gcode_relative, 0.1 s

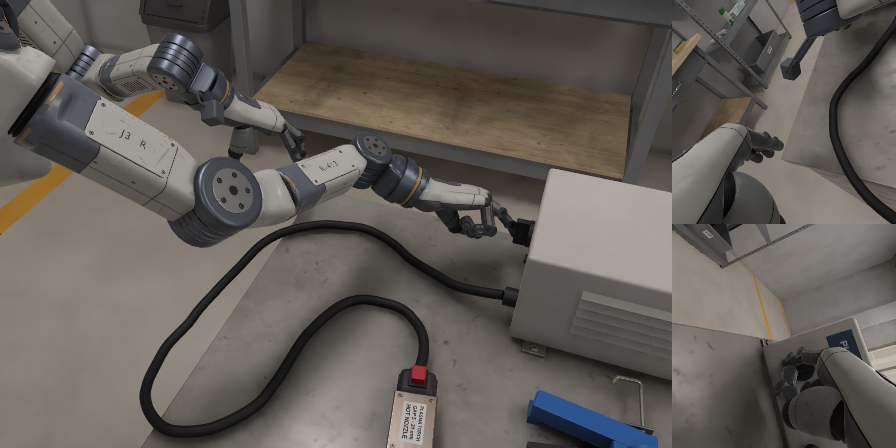R 624 -246 37, 20 -53 -82, 95 -8 29, 0, tips 32 78 94, 30 109 122, 5 40 64, -10 38 59, -22 38 54. L 384 1 89, 0 0 -100, -100 0 0, 96, tips 15 12 123, 21 -106 124, 4 -106 125, -13 -107 122, -28 -104 102. Camera 141 -817 693, 31 70 -64, 91 -41 0

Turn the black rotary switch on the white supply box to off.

T1 G91 G1 X-4.9 Y7.9 Z5.3
